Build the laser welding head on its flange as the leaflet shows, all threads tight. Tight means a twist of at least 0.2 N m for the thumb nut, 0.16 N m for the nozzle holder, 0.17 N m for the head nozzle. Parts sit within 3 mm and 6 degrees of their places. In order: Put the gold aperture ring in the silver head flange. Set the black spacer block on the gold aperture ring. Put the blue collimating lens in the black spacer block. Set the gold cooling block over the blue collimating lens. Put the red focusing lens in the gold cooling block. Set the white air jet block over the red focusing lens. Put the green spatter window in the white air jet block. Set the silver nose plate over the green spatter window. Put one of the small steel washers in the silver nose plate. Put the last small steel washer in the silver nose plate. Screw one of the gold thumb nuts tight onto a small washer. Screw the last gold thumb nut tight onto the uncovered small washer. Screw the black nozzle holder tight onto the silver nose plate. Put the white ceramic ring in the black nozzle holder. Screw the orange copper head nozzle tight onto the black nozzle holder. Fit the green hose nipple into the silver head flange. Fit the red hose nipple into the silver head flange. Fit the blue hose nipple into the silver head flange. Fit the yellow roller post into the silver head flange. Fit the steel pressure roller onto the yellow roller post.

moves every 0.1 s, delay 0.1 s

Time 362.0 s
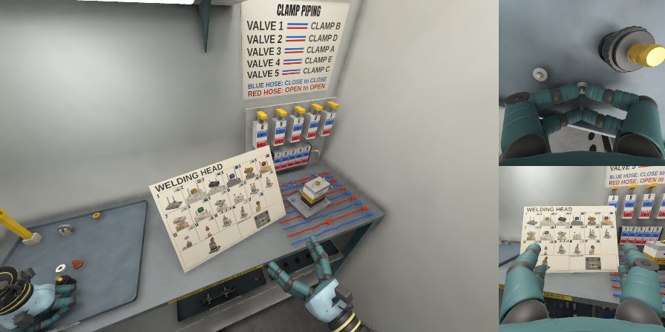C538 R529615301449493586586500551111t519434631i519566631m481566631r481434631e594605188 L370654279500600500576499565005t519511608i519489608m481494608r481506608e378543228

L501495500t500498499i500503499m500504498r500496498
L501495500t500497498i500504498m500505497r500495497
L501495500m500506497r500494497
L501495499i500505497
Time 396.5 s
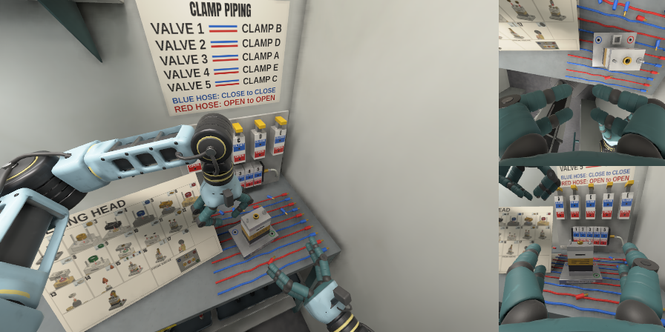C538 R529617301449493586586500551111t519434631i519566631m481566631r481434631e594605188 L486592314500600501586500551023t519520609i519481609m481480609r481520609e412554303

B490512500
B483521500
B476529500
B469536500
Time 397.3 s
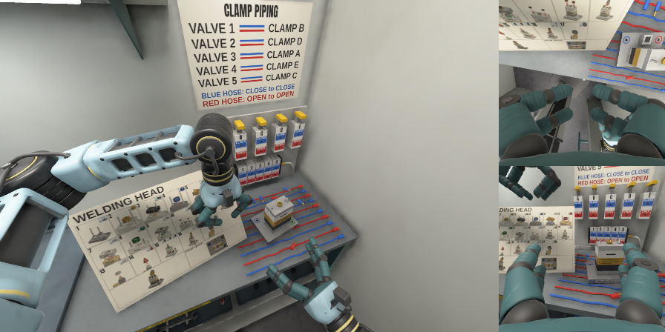C538 R529617301449493586586500551111t519434631i519566631m481566631r481434631e593605187 L486592314500600501586500551023t519520609i519481609m481480609r481520609e412554302

B456552500
B457551500
B459548500
B462544500
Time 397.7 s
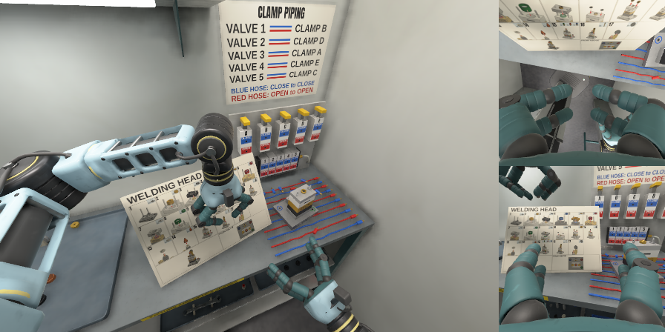C538 R529617301449493586586500551111t519434631i519566631m481566631r481434631e594605188 L486592314500600501586500551023t519520609i519481609m481480609r481520609e413554303

B467539500
B473532500
B479525500
B486516500
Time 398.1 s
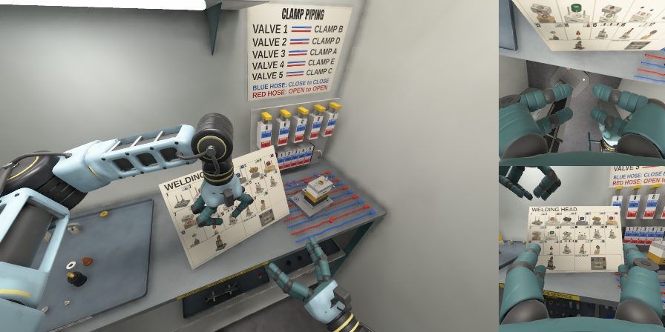C538 R530617301449493586586500551111t519434631i519566631m481566631r481434631e593605188 L486592315500600501586499551023t519520609i519481609m481480609r481520609e412554303

B493508500
hold
hold
hold
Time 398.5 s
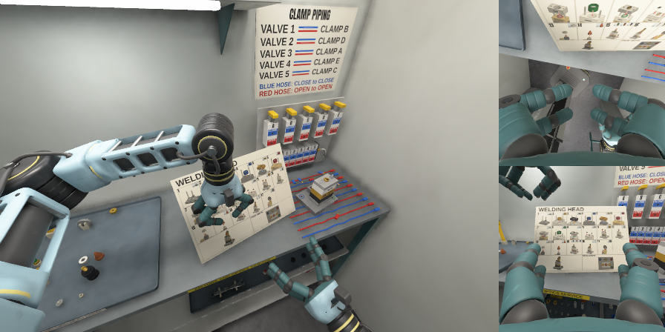C538 R529617301449493586586500551111t519434631i519566631m481566631r481434631e593605188 L486592314500600501586500551023t519520609i519481609m481480609r481520609e412554303

hold
hold
hold
hold
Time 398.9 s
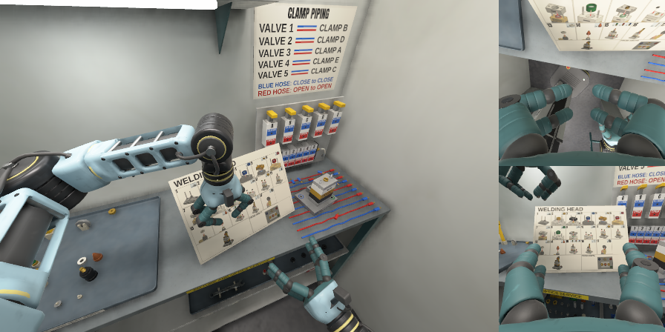C538 R529617301449493586586500551111t519434631i519566631m481566631r481434631e594605188 L486592314500600501586500551023t519520609i519481609m481480609r481520609e412554303

hold
L495500497
L488500495
L479500492
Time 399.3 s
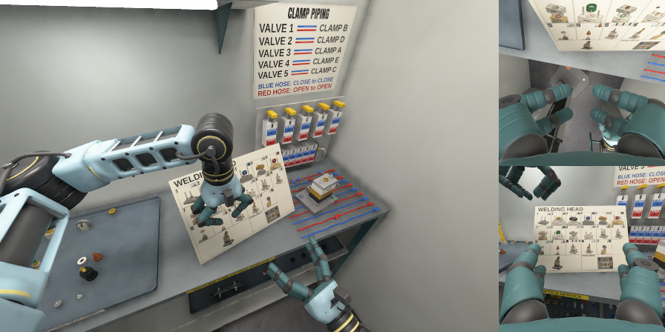C538 R529617301449493586586500551111t519434631i519566631m481566631r481434631e593605187 L484593314500600501586500551023t519520609i519481609m481480609r481520609e411554302

L470500490
L461500488
L453500486
L448500484
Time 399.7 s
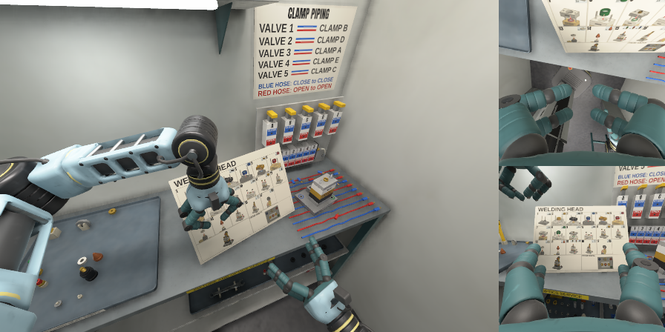C538 R529617301449493586586500551111t519434631i519566631m481566631r481434631e594605188 L476593311500600501586499551023t519520609i519481609m481480609r481520609e401555295

L445500483
L444500483
L444501484
L445505484
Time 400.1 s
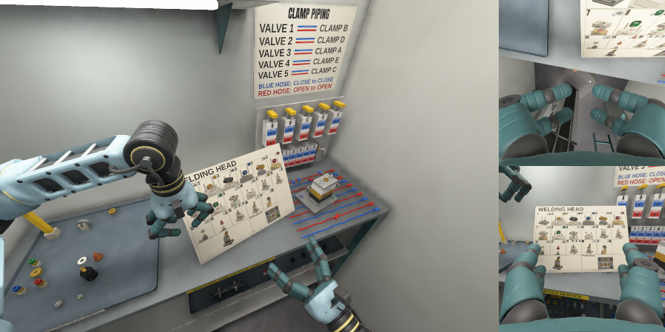C538 R529617301449493586586500551111t519434631i519566631m481566631r481434631e594605188 L459593307501600501586499551023t519520609i519481609m481480609r481520609e387555280

L446509485
L446515485
L447520485
L447522486
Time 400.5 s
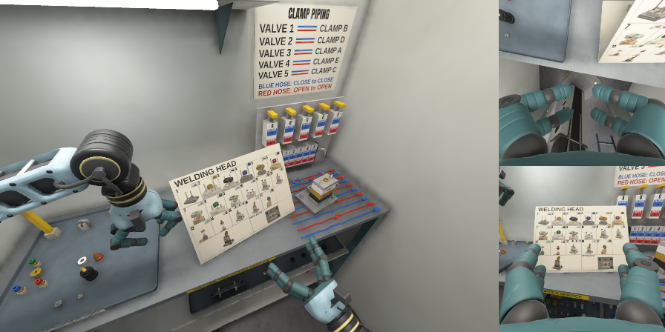C538 R529617301449493586586500551111t519434631i519566631m481566631r481434631e594605188 L440597302501600501586499551023t519520609i519481609m481480609r481520609e377555260

L449523486
L449523486e495496437
L450523485
L449523484
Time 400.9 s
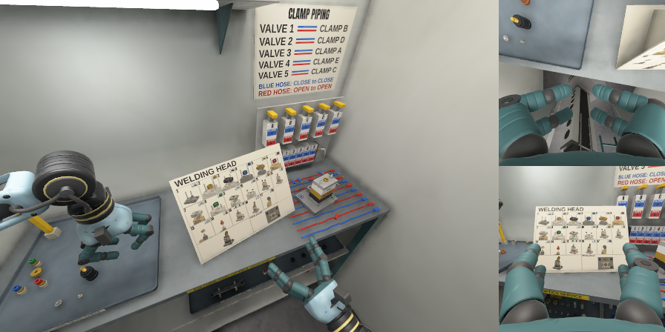C538 R529617301449493586586500551111t519434631i519566631m481566631r481434631e594605188 L426604299500600501586499551023t519520609i519481609m481480609r481520609e375553240

L449523483
L449523482
L450524482
L451526483
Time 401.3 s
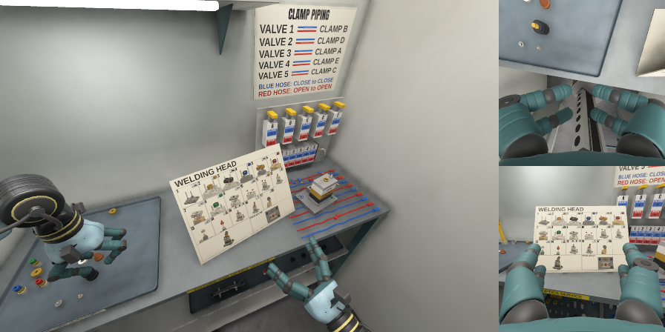C538 R529617301449493586586500551111t519434631i519566631m481566631r481434631e594605188 L408612293501600501586499551023t519520609i519481609m481480609r481520609e378551223

L452528484e511496469
L453529484
L454529483
L454529483
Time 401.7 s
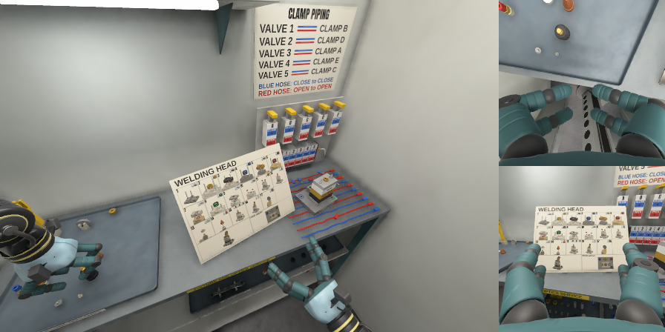C538 R529616301449493586586500551111t519434631i519566631m481566631r481434631e594605188 L395620289501600501586499551023t519520609i519481609m481480609r481520609e381549215

L453529482e506499487
L452529483
L453530484
L459532487
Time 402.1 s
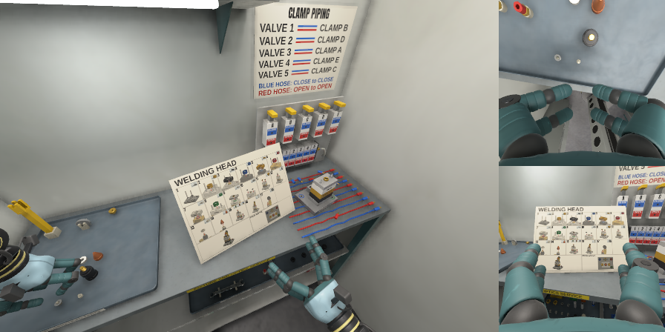C538 R529617301449493586586500551111t519434631i519566631m481566631r481434631e594605188 L378630283501600501586499551023t519520609i519481609m481480609r481520609e382549212

L467535490e497507505
L478536495
L486535499
L493529501
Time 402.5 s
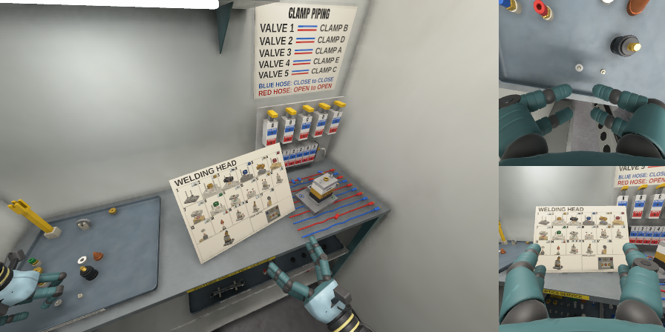C538 R529616301449493586586500551111t519434631i519566631m481566631r481434631e594605188 L370640281501600501586499551023t519520609i519481609m481480609r481520609e381551214

L496522501
L498513501
hold
L501502500
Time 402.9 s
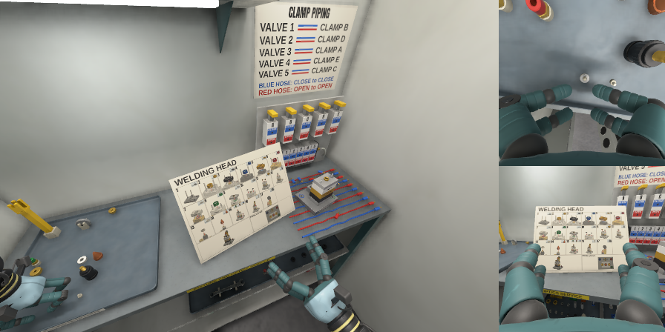C538 R529616301449493586586500551111t519434631i519566631m481566631r481434631e594605188 L368647281500600501586500551023t519520609i519481609m481480609r481520609e380552217

hold
hold
hold
hold
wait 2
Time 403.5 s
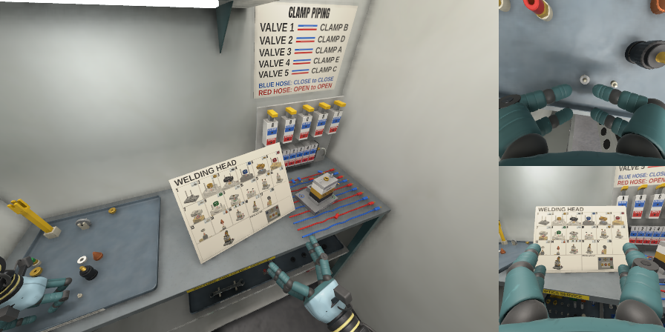C538 R529616301449493586586500551111t519434631i519566631m481566631r481434631e594605188 L368647281500600501586500551023t519520609i519481609m481480609r481520609e380552217

L502499501
hold
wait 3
L502501499
L502502499t500499500i500501500m500501500r500499500
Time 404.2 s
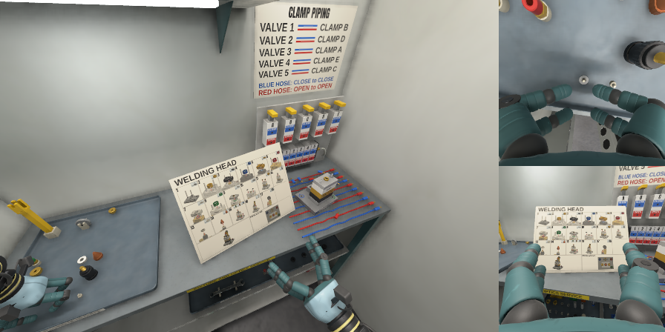C538 R529616301449493586586500551111t519434631i519566631m481566631r481434631e594605188 L368647281500600501586500551023t519520609i519481609m481480609r481520609e380552218

L503503499
L503504499
L503506499
L503507499
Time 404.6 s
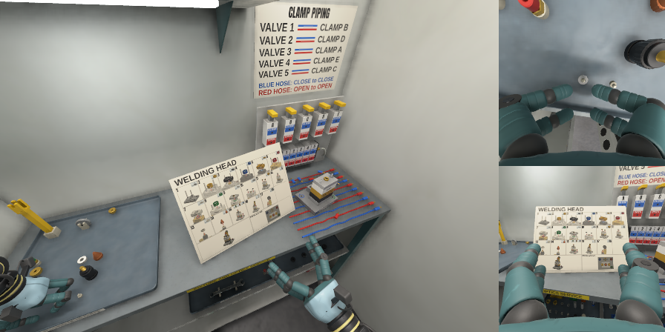C538 R529616301449493586586500551111t519434631i519566631m481566631r481434631e594605188 L369648281500600501586500551021t519519609i519481609m481481609r481519609e379552218

L503508500
L503508500
L503508500500500499500
L503508500i500501500m500501500r500499500
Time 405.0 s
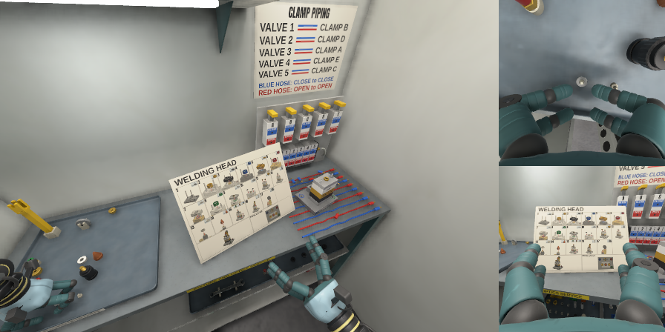C538 R529616301449493586586500551111t519434631i519566631m481566631r481434631e594605188 L369651281500600501586499551021t519519609i519482609m481481609r481519609e379552220

L502508500t500499500e499505502
Re500497500 L501508500
L501508499e499504502
L501507499
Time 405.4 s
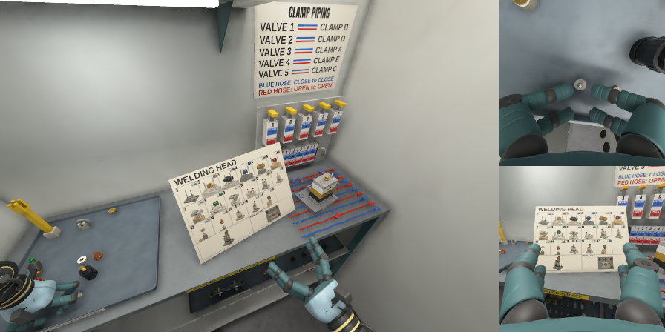C538 R529616301449493586586500551111t519434631i519566631m481566631r481434631e594605188 L370655281501600501586499551019t519518609i519482609m481482609r481518609e378554221

L501506500i500499500
L501504500
hold
hold
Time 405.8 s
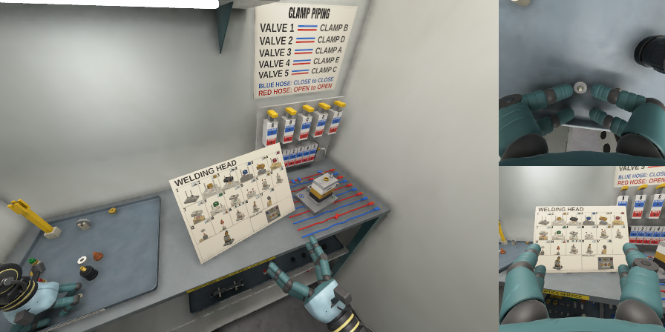C538 R529616301449493586586500551111t519434631i519566631m481566631r481434631e594605188 L370656281501600501586499551020t519518609i519482609m481482609r481518609e378554222

hold
L500499500i500501500m500501500r500499500
L499499500t500495500i500505500m500505500r500495500
hold
Lt500495500i500505500m500505500r500495500
Lt500497500m500505500r500495500
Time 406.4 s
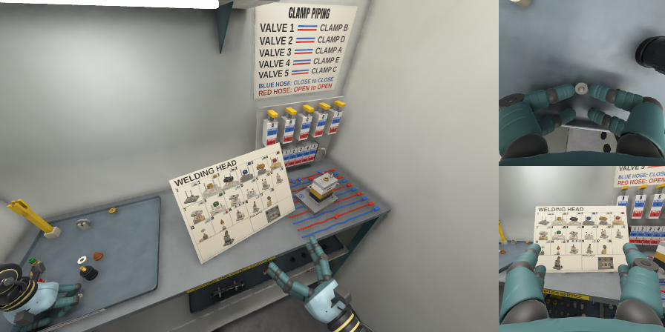C538 R529616301449493586586500551111t519434631i519566631m481566631r481434631e594605188 L369656281501600501586499551012t519514609i519485609m481487609r481513609e378554222

Lt500501500i500499500m500505500r500495500
Lm500505500r500495500
Lm500505500r500495500
Lm500505500r500495500
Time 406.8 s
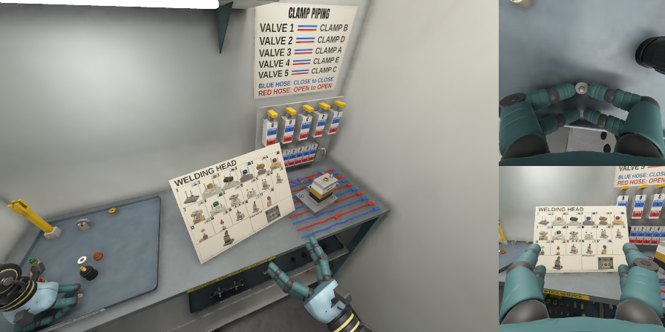C538 R529616301449493586586500551111t519434631i519566631m481566631r481434631e594605188 L369656281501600501586499551014t519514609i519484609m481491609r481509609e378554222

Lt500498499i500503499m500501499r500499499
Lt500496498i500506497m500503497r500497497
Lt500494497i500508495m500505495r500495495
Lt500496498i500506497m500504497
